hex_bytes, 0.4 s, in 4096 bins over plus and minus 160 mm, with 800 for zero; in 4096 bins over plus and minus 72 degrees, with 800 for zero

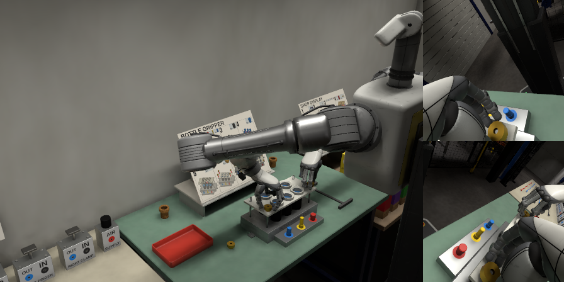R 404 870 1452, -1 100 1, -60 0 -80, 33, tips 14 26 135, 26 75 136, 7 75 135, -11 44 70. L 206 867 1284, -1 100 -1, -100 -1 7, 32, tips 15 -26 134, 26 -75 136, 6 -74 135, -11 -44 66. Base. Camera 1016, 0 42 91, 100 1 0

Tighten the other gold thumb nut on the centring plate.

7FE8018058007F7503ADD8008008008008008008008008008008008008067FC8018047FF314B0C8008008007F3807800800800800800804816800800800
